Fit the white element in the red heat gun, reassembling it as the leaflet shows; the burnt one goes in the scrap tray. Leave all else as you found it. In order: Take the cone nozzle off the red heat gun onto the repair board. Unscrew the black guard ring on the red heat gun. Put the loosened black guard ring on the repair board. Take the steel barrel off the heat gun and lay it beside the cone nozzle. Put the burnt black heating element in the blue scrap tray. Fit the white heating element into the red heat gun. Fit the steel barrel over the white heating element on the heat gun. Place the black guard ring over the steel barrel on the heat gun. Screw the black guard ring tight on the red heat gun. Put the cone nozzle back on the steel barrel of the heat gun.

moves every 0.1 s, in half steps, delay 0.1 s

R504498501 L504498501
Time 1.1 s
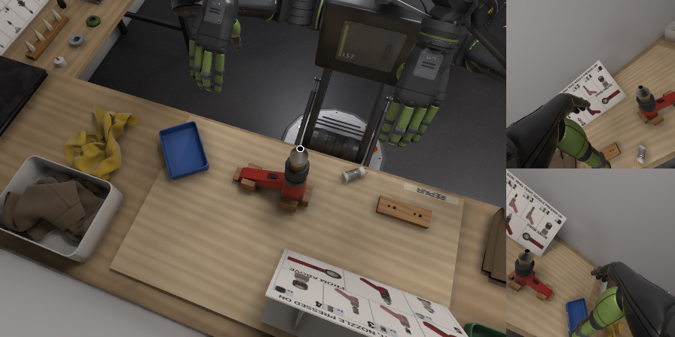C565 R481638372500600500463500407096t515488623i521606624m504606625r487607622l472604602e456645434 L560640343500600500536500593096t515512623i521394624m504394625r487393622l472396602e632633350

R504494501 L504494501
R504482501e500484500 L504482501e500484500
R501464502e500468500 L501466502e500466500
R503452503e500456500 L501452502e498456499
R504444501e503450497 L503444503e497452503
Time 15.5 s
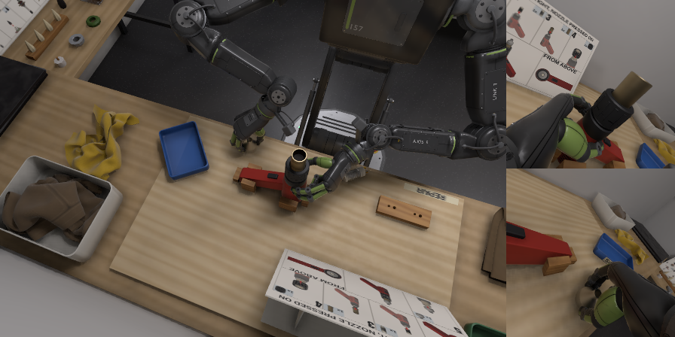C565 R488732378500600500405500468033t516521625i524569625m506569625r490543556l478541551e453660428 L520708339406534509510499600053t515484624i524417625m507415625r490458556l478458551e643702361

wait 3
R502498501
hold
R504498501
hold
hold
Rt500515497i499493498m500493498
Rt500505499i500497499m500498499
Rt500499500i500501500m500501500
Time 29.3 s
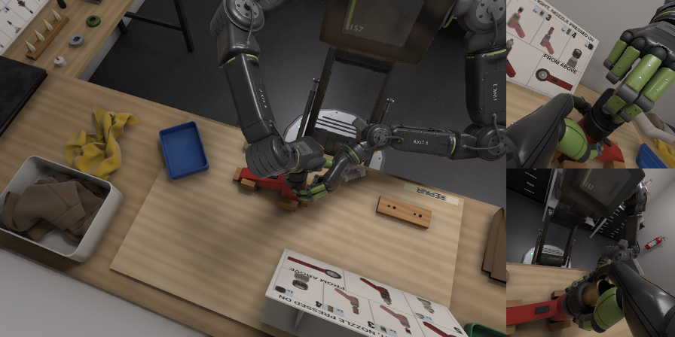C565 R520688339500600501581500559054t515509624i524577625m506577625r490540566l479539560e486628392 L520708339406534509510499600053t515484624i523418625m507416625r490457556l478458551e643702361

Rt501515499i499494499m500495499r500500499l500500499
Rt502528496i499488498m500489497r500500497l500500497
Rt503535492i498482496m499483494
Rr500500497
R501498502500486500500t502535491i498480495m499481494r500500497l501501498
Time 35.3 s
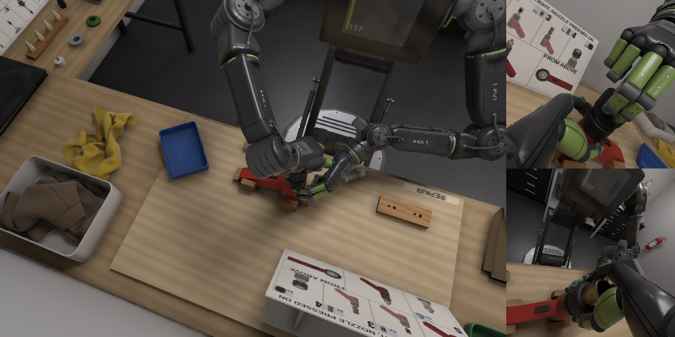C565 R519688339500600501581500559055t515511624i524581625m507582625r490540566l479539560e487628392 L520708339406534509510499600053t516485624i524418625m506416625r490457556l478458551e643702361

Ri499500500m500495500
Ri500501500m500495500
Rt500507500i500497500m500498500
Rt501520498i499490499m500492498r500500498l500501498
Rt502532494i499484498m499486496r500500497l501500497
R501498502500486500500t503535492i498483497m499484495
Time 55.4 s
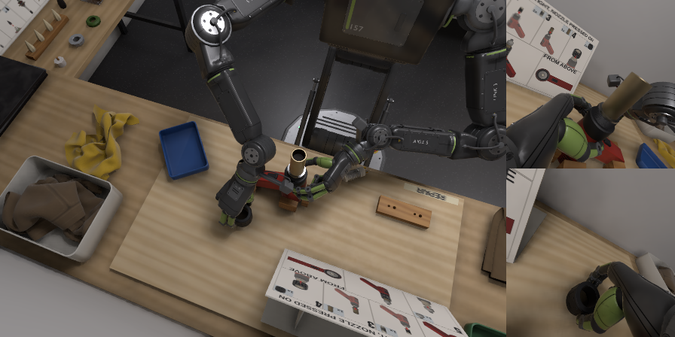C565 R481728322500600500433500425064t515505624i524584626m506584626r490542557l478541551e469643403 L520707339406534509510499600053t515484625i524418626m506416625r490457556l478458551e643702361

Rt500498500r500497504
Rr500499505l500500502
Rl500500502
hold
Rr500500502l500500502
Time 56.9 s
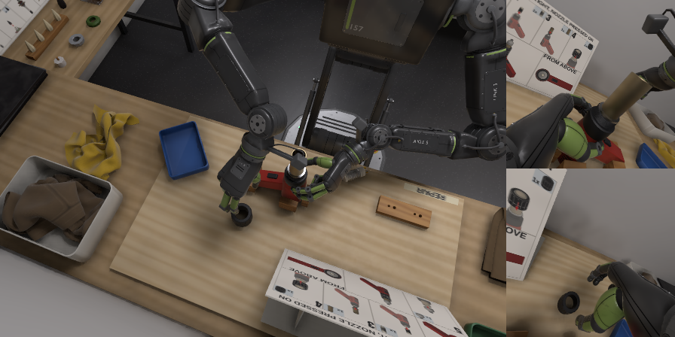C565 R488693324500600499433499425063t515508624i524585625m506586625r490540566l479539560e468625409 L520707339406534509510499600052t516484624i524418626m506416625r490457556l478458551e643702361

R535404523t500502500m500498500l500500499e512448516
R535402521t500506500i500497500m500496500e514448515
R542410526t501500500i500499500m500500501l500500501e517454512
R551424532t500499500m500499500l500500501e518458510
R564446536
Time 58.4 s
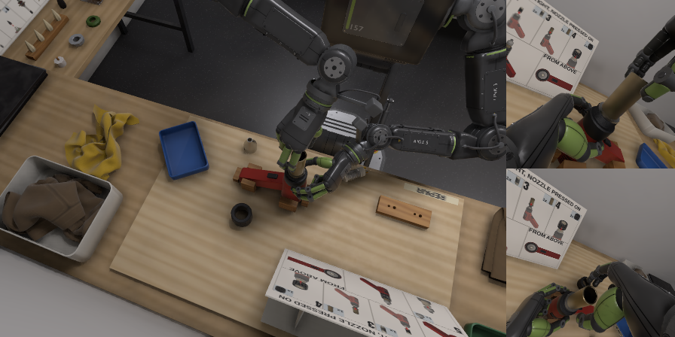C565 R519678339500600500433500425058t515510624i524583625m506583625r490540566l479539560e478611406 L520707339406534509510499600052t516484624i524418626m506416625r490457556l478458551e643702361

R499506502
hold
hold
Rt500505500i500495500m500495500
hold
Rt500505500i500495500m500495500
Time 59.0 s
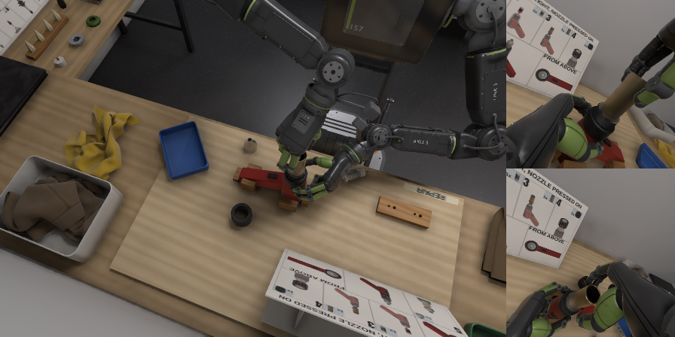C565 R519679339500600500433500425053t515512624i524581625m506581625r490540566l479539560e478612406 L520707339406534509510499600052t516484624i524418626m506416625r490457556l478458551e643702361

Rt500504500i500495500m500495500
Rt500504500i500495500m500495500
Rt500504500i500495500m500495500
Rt500504500i500495500m500495500
Rt500504500i500495500m500495500
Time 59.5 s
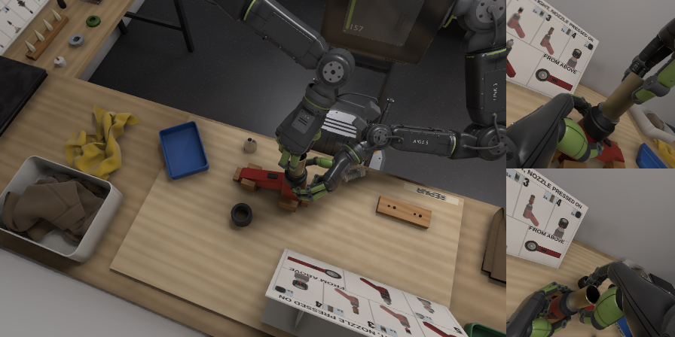C565 R519679339500600500433500425039t515519624i524573625m506573625r490540566l479539560e478612406 L520707339406534509510499600052t516484624i524418626m506416625r490457556l478458551e643702361

Rt500504500i500495500m500495500
Rt500504500i500494500m500501500
Rt500504500i500494500m500502500
Ri500498499m500497499l500500499
Rt501509498i499496498m500493498r500501498l500500498
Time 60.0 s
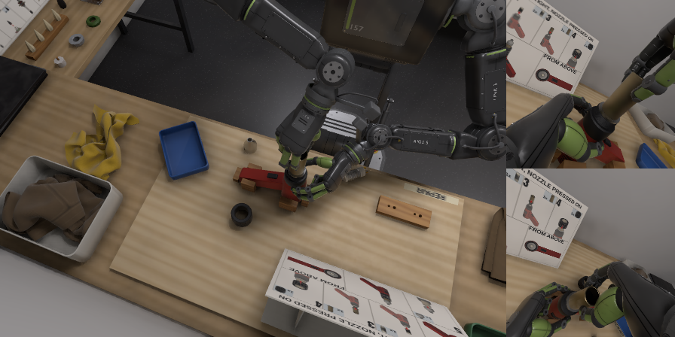C565 R519679339500600500433500425032t515522625i524568626m506570625r490540566l479539560e478612406 L520707339406534509510499600052t516484624i524418626m506416625r490457556l478458551e643702361

Rr500500497l501500497
Rm500496499
Rt501509498i499495499r500500497l501501497
Rt501511498i499494499m500495499r500500497
Rl500500498
Rt501512497i499493498m500493498r500500497l500500498
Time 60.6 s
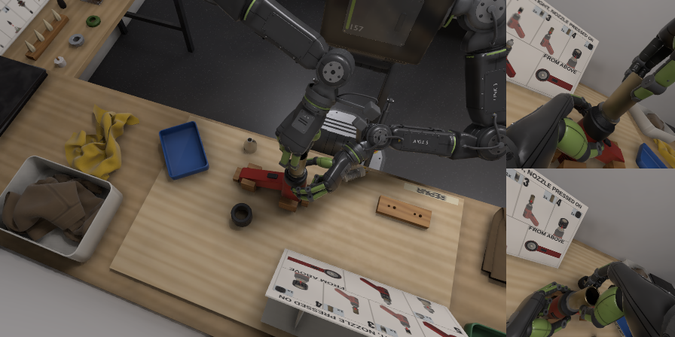C565 R519679339500600500433500425029t515524624i524568625m506568625r491540561l479540555e478612406 L520707339406534509510499600052t516484624i524418626m506416625r490457556l478458551e643702361

Rl500500498
Rt501513497r500501497l500501498
Rl500501498
Rt501514497i499493499
R501490502r499501499l500501499
R501474502t501515497l500501499
R501456502i499492498m499493498r499501499e505478512
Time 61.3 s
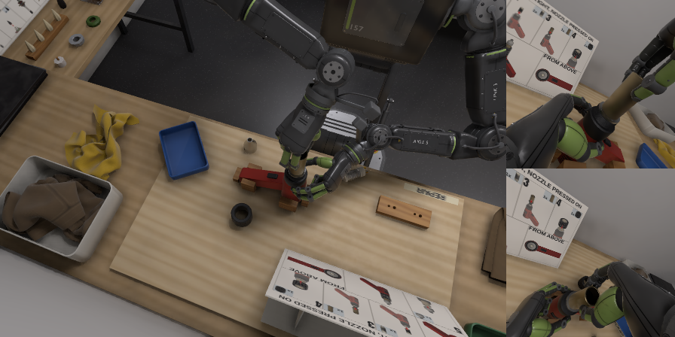C565 R519678339500600500434500425029t515524624i524567625m507568625r490541557l479541552e478611406 L520707339406534509510499600052t516484624i524418626m506416625r490457556l478458551e643702361

R501446502r500501499
R501442502t501516496m499492497r500502499
R499440502i499491498
R496442505
R493446510500502500500
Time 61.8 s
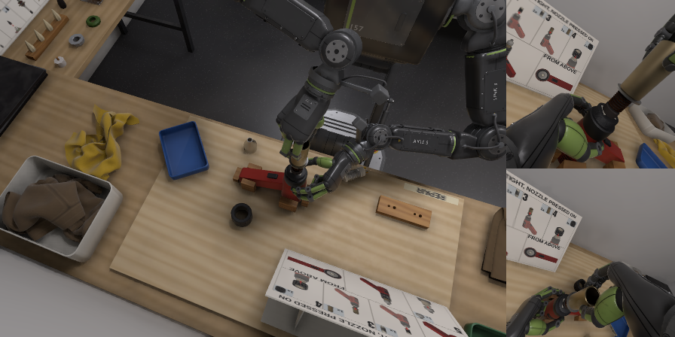C565 R519663340500600500434500425029t515524624i524567626m506568625r490543556l478542551e479605411 L520707339406534509510499600052t516484624i524418626m506416625r490457556l478458551e643702361

R487458528500504500500
R484478554500508500500
R479506569500514500500
R478536571500520500500e479500529
R480564565500526500500e483508514
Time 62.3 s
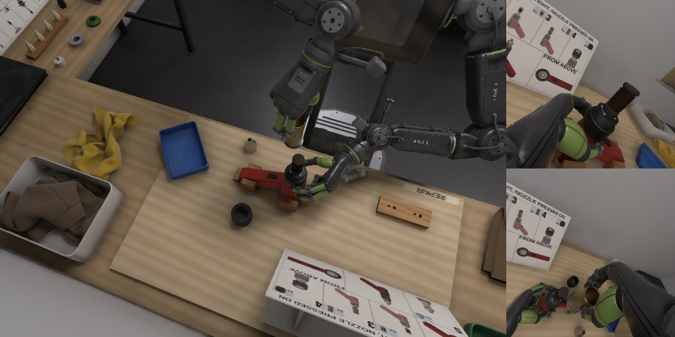C565 R515659351500600499428500431029t515524624i524567626m506568625r490543556l478542551e474602419 L520707339406534509510499600052t516484624i524418626m506416625r490457556l478458551e643702361

R485584556502528501500e489518495
R485596548502530501500e491526481
R482602545500530500500e494532473
R481602540500528500500 Lt499480496i498511498m501510498
R483600535500526500500
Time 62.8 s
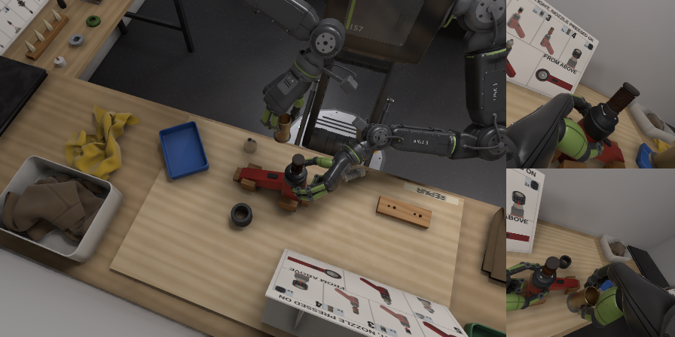C565 R510684365500600499412500453029t515524624i524567626m506568625r490543556l478542551e472610415 L520707339406534509510499600052t516484624i524418626m506416625r490457556l478458551e643702361

R489598528500520500500
R499594523500514500500
R502586515500510500500
R500580508500508500500e513546464
R499566504500506500500
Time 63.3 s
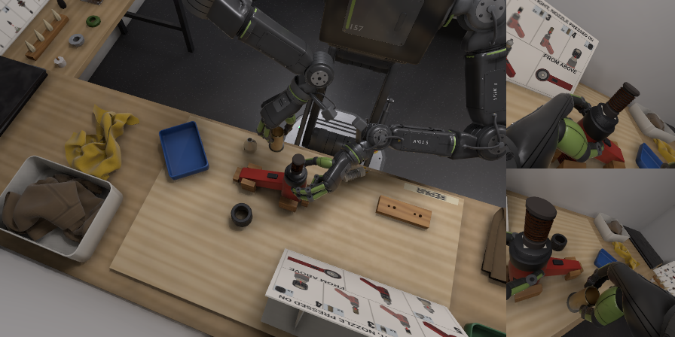C565 R508707370500600499406500466029t515524624i524567626m505568625r490543556l478542551e472621406 L520707339406534510510499600052t516484624i524418625m507416625r490457556l478458551e643702361

R502544501 Li499510499m499509499
R502526501
R501516502
R501510502
hold
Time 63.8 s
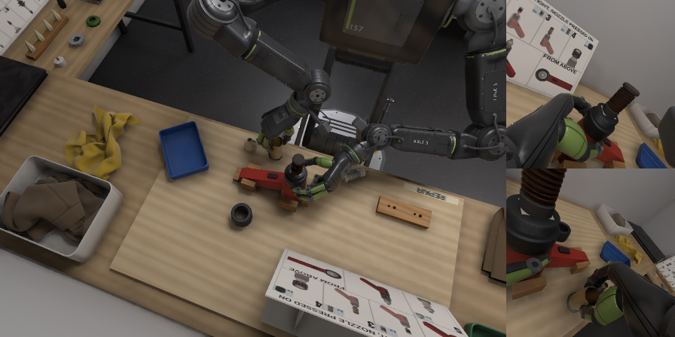C565 R508720371500600500405500468029t515524624i524567626m505568625r490543556l478542551e474629401 L520707339406534510510499600053t515484624i524418625m506416625r490457556l478458551e643702361

hold
hold
Rt500508498i499495499m500496499
Rt500501500i500499500m500499500
Rt500498500i500502500m500502500
Rt500496500i500504500m500504500
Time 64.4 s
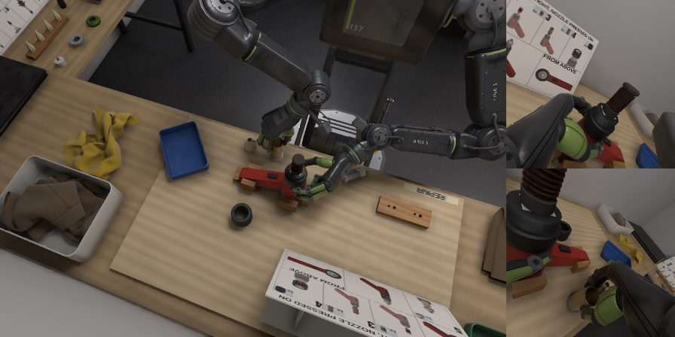C565 R508720371500600500405500468030t515523624i524567626m505568625r490543556l478542551e474629401 L520707339406534510510499600053t515484624i524418625m506416625r490457556l478458551e643702361

Rt500490500i500513500m500511500r500499502l500499501
Rt500487500i500516500m500514500r500496504l500500503
Rt500491500i500511499r500499505l500499504
Rt500496500m501505500r500499503
Rr500501504l501498505
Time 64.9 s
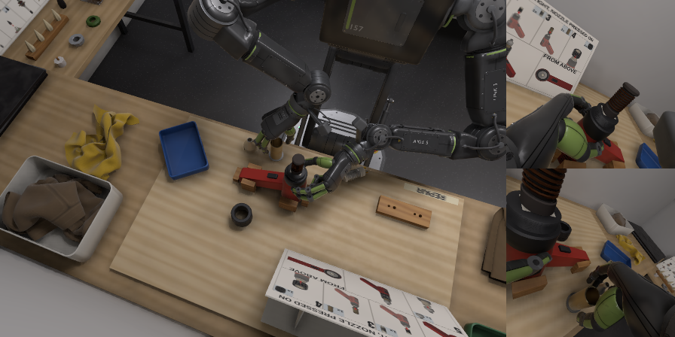C565 R508720371500600500405500468058t515510624i524583625m506583625r490541560l478541554e474629401 L520707339406534510510499600053t515484624i524418625m506416625r490457556l478458551e643702361

hold
Rr500501503
Rr500500502l500500502
R499490502
R498474501r500499501
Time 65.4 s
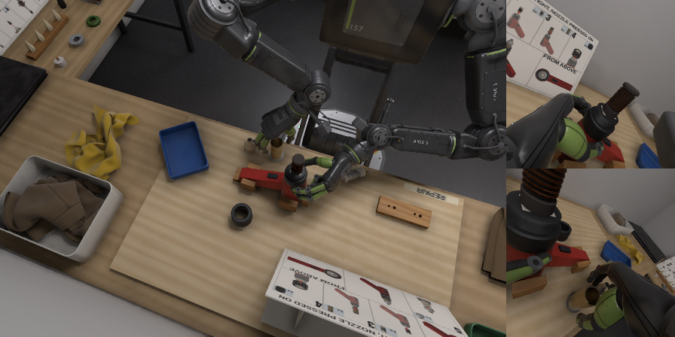C565 R508719371500600500405500468059t515510624i524583625m506583625r490541565l478539559e474629401 L520707339406534510510499600053t515484624i524418625m506416625r490457556l478458551e643702361

R498454501500502500500r500499501
R500432500
R502416492500502500500t500502500i500498501m500499500
R507410483500504500500t501509499i499495500m500496499r500500499l501500499
R511408472500508500500t500503500i500498500m500498500r500500501l501500500
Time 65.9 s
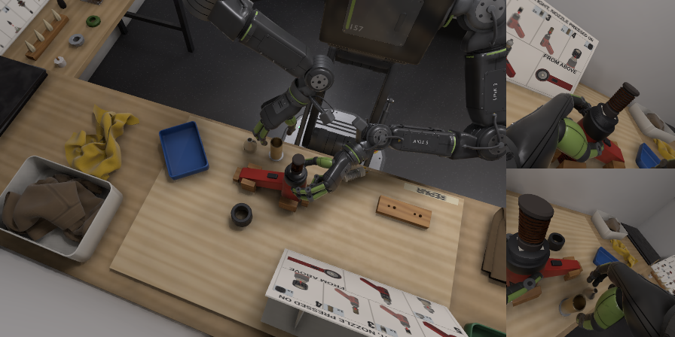C565 R508701369500600499404500470055t515512624i524581626m506582625r490540565l479539560e473618407 L520707339406534509510499600053t515484624i524418625m506416625r490457556l478458551e643702361

R516406463500510500500t501510499i500494499m500494499r500500499l500500498
R520404456500510500500t500503500i500498500m500499500r500500501l500499500e533454502
R522404455502510501500t500499500i500500501
R522412450500512500500i500502501m500501501l500500501
R523428440500510500500i500501500
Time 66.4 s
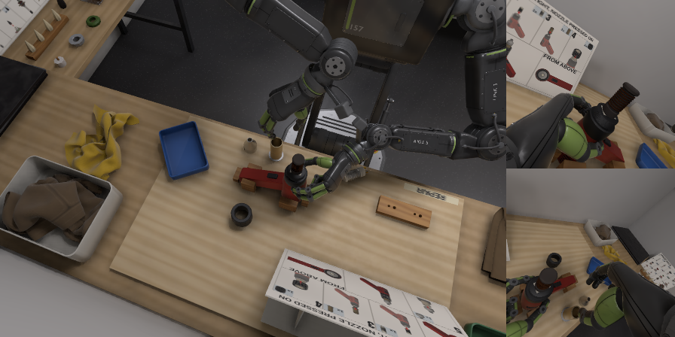C565 R512678358500600500402500479047t515517624i524579626m506579625r490540566l479539559e479608408 L520707339406534510510499600053t515484624i524418625m506416625r490457556l478458551e643702361

R526454435500508500500
R529478432499506502500
R526504441498504501500
R518528462498502499500
R508540480
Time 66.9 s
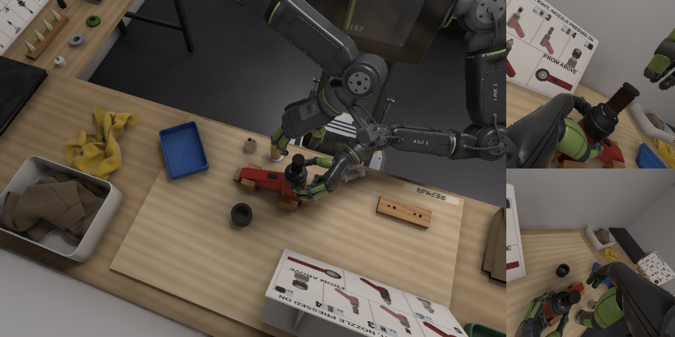C565 R519673340500600500401500485049t515515624i524579625m506579626r490540566l478539559e492609398 L520707339406534510510499600053t515484624i524418625m506416625r490457556l478458551e642702361

R504542493
R500536500
R499530502
R497518503
R499508504
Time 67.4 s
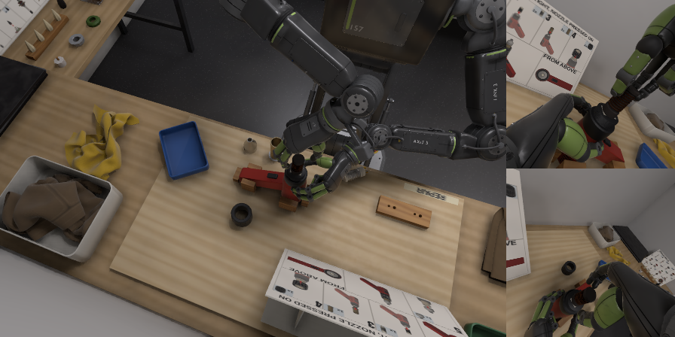C565 R519682339500600500401500485049t515515624i524579625m506579626r490540566l478539559e493613395 L520707339406534510510499600053t515484624i524418625m506416625r490457556l478458551e643702361

hold
hold
Rt500505500i500495500m500495500
hold
Rt500505500i500495500m500495500
Rt500504500i500495500m500495500
